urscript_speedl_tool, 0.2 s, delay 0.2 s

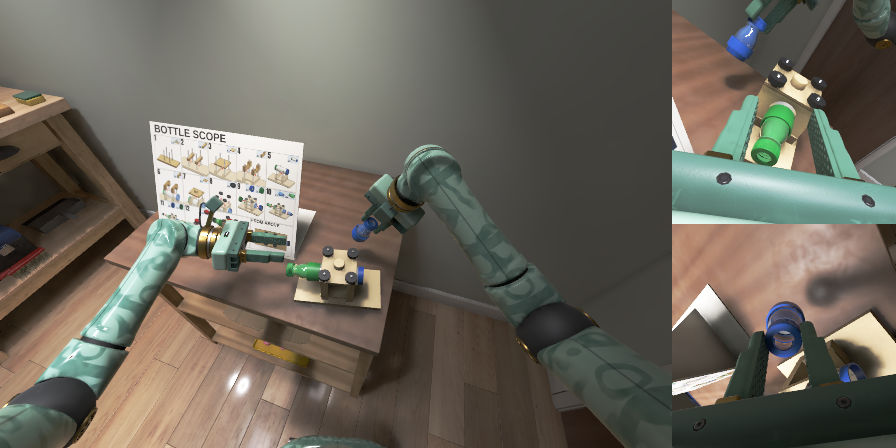R 86 438 399, -33 90 29, 69 44 -57, 30. L -121 439 325, 98 20 4, 9 -24 -97, 46. Base. Head 3 48. Camera 1333, 0 74 67, 100 0 0

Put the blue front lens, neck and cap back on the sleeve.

speedl(in_tool([0.027, 0.004, 0.069, -0.68, -0.02, -0.99]), a=5) # right
rq_move(198) # right
speedl(in_tool([-0.081, -0.026, 0.014, -0.23, 0.04, -0.30]), a=5) # left
rq_move(149) # left
set_base([0.000, 0.000, 0.00])
set_head([0.00, 0.00])
